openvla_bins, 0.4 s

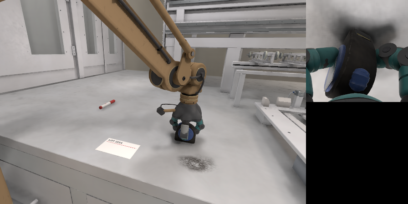R 119 113 564, -3 95 31, 30 -29 91, 41, tips 0 -34 110, 25 15 109, -25 15 109. Camera 307, 3 -95 -32

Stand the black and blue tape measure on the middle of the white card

128 128 128 128 128 128 44 128 131 125 124 126 122 132 126 123
